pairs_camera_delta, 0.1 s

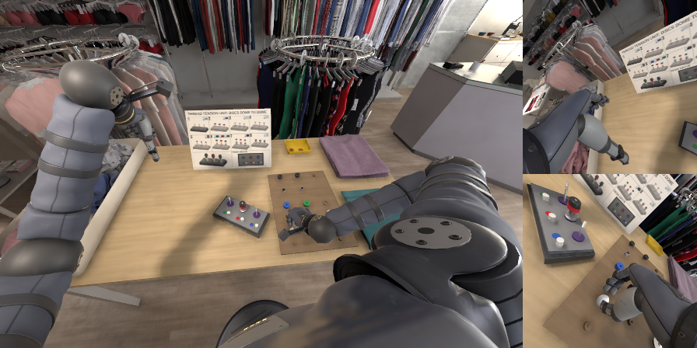R 125 210 686, 0 67 74, -24 -72 65, 19, tips 15 30 124, 24 64 125, 6 64 125, -10 41 66, -21 39 60. L -305 -82 490, 0 67 74, 47 65 -59, 96, tips 15 12 123, 21 -106 124, 4 -106 125, -13 -107 122, -28 -104 102. Base. Camera 685, 0 -67 -74

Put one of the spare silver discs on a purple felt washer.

R: position x=+0 y=-9 z=-9 thumb thumb_x=+0 thumb_y=+0 thumb_z=+0 index index_x=+0 index_y=+0 index_z=+0 middle middle_x=+0 middle_y=+0 middle_z=+0 ring ring_x=+0 ring_y=+0 ring_z=+0 little little_x=+1 little_y=+0 little_z=+0 | L: position x=+0 y=+0 z=+0 | base forward=+0 left=+0 turn_left=+0.0
